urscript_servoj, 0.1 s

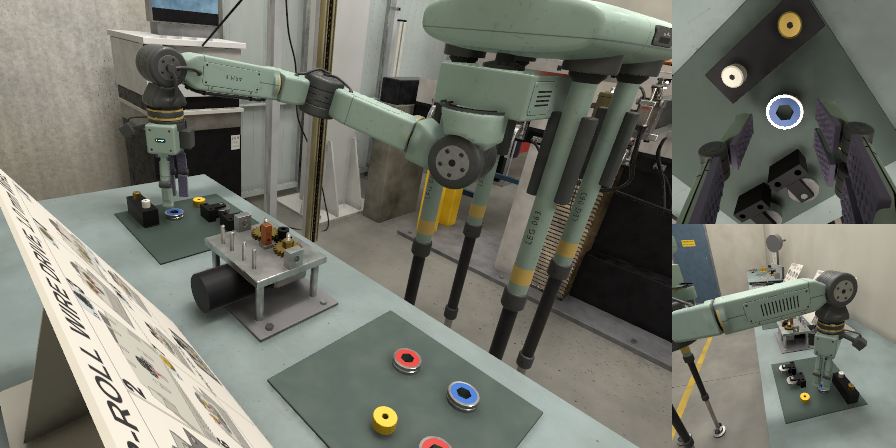R joints 76 101 -84 79 -80 98 40, 702 -340 57, 0 0 -100, -59 -81 0, 51. Torso joints 618. Base. Camera 958 459 390, -60 -68 -43, -77 63 9
servoj([1.3256, 1.7596, -1.4633, 1.3826, -1.4032, 1.7140, 0.7049])
rq_move(146)
set_torso([0.618])
set_base([0.000, 0.000, 0.0000])

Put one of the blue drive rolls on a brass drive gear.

servoj([1.3355, 1.7294, -1.4878, 1.4093, -1.4263, 1.6813, 0.7228])
rq_move(163)
